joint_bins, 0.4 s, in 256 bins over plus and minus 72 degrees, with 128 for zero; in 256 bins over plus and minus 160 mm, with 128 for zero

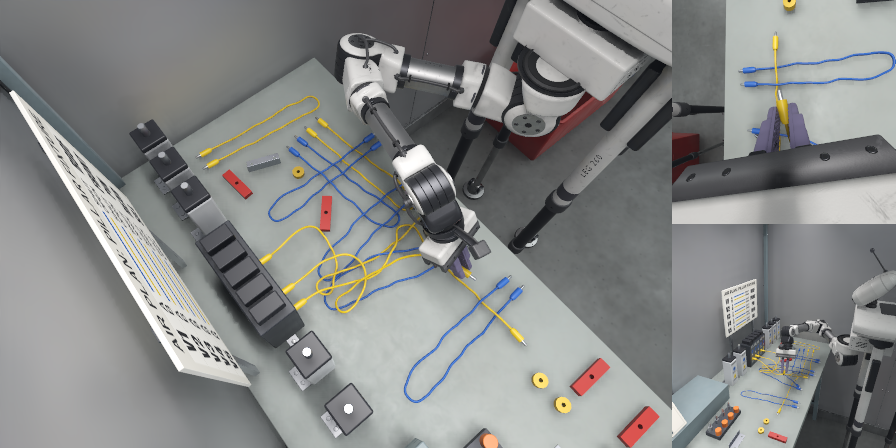R joints 61 92 -73 132 118 -75 -28, 560 138 1027, -10 49 -87, 98 18 -1, 13. Torso joints 637. Base. Camera 885 192 1846, -23 -32 -92, -76 64 -3

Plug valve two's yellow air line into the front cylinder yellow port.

127 152 129 120 113 144 194 1 128 128 128 128
